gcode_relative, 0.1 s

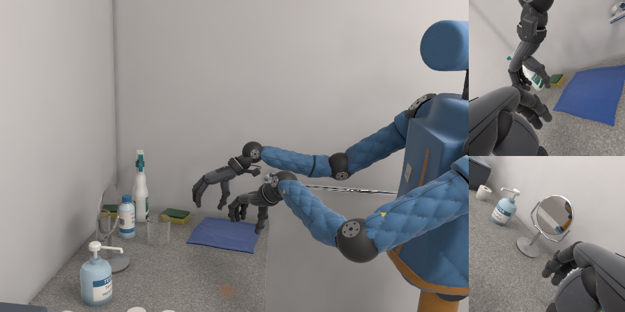R 677 -236 165, 19 7 -98, 92 32 21, 56, tips 17 11 123, 27 83 124, 6 83 124, -16 84 121. L 540 -112 166, 15 -14 -98, -72 66 -21, 56, tips 17 -11 124, 27 -83 125, 6 -83 124, -16 -83 121. Camera 484 1166 737, 8 -96 -28, -99 -10 5

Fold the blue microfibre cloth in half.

T1 G91 G1 X-0.1 Y0.1 Z-8.3 A0.0 B0.0 C0.0 S56.0
T2 G91 G1 X-0.1 Y-0.2 Z-8.7 A0.0 B0.0 C0.0 S56.5
